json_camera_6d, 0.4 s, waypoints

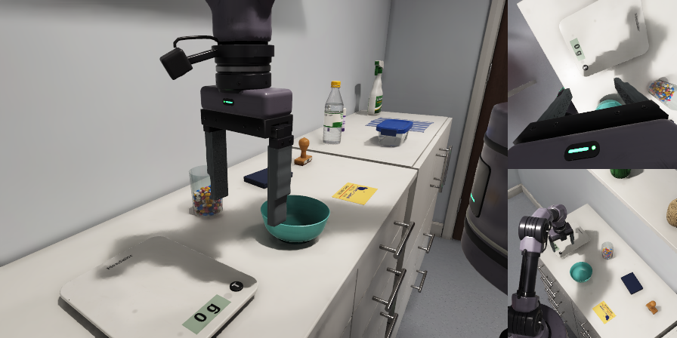R -11 41 418, 1 94 33, -71 -23 67, 96. Camera 306, -1 -94 -34
{"arm": {"position": [-0.011, 0.041, 0.418], "rotation": [-0.703, 0.241, -0.669, -0.711, -0.227, 0.666], "gripper": 0.096}}

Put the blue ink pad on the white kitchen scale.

{"arm": {"position": [0.031, -0.038, 0.532], "rotation": [-0.704, 0.243, -0.667, -0.710, -0.227, 0.666], "gripper": 0.096}}
